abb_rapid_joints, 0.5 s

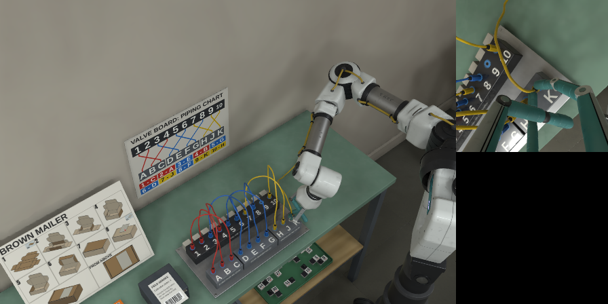R joints 89 37 -107 124 -123 87 119, 431 -129 82, 35 -18 -92, -82 42 -39, 36, tips 0 53 154, 9 5 200, -8 6 200. Torso joints 399. Base. Camera 272 938 1565, 23 -63 -74, -95 -32 -2
MoveAbsJ [88.8,37.3,-107.0,123.8,-122.7,86.8,118.6], vmax, fine, tool0;
g_MoveTo 36.2;
Set_thumb [0.0,53.2,154.0];
Set_index [9.2,4.6,200.0];
Set_middle [-8.1,6.0,199.8];
Set_torso [398.7];
Set_base [0.0,0.0,0.0];

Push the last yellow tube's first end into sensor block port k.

MoveAbsJ [88.4,37.3,-107.2,123.6,-123.0,86.5,118.6], vmax, fine, tool0;
g_MoveTo 31.8;
Set_thumb [0.0,53.6,154.7];
Set_index [0.0,9.6,198.9];
Set_middle [-3.1,5.5,200.2];
Set_base [0.0,-0.3,0.0];
